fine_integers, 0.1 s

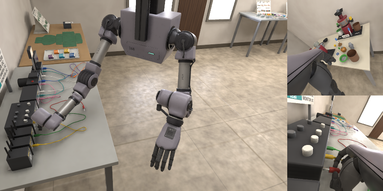R 505 -429 30, 14 -30 -95, -88 -47 2, 1, tips 15 34 108, 22 56 109, 5 45 62, -12 43 56, -28 41 51. L 521 322 262, 0 0 -100, -100 0 0, 96, tips 15 12 123, 26 -106 124, 5 -106 125, -16 -106 122, -40 -102 103. Base. Camera 1026 455 897, -75 -34 -57, -45 89 6
50454,-42908,3046,25128,-15027,4069,120,1502,3432,10766,2164,5554,10913,500,4549,6223,-1178,4293,5587,-2784,4057,5068,52127,32200,26204,22218,-22210,-6,9600,1515,1203,12308,2593,-10552,12440,500,-10631,12527,-1612,-10634,12169,-3974,-10210,10314,0,0,0

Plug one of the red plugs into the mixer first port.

50748,-43023,3146,25128,-15034,4072,5,2002,5332,9766,2064,3854,9813,500,4503,6260,-1171,4256,5545,-2765,4067,5070,52161,32168,26213,22220,-22204,-3,9600,1500,1198,12309,2592,-10543,12443,500,-10620,12530,-1612,-10633,12168,-3973,-10203,10318,-3,4,-1
